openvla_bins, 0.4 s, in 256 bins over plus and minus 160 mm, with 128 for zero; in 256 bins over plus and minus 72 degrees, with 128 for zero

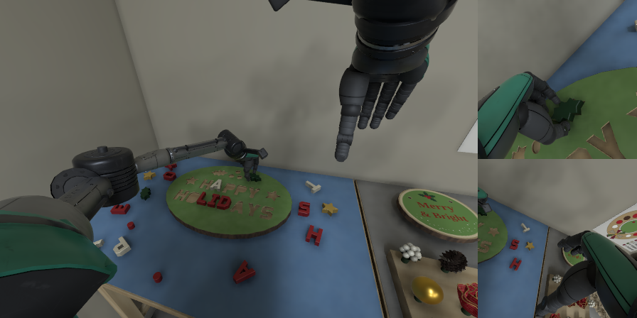R 163 -37 300, 4 84 54, 55 -48 69, 96, tips 15 -12 123, 21 106 124, 4 106 125, -13 107 122, -28 104 102. L 48 60 792, 5 83 56, -50 50 -70, 19, tips 15 -23 124, 15 -72 125, 6 -43 69, -10 -41 61, -21 -40 56. Base. Head 33 29. Camera 522, -4 -84 -55

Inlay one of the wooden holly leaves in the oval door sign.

128 128 128 128 128 128 255 128 128 128 128 128 128 128 128 128 128 128 128 128 128 128 133 110 111 128 128 128 51 128 126 128 128 129 128 128 128 130 128 128 130 128 128 129 128 128 128 128 128
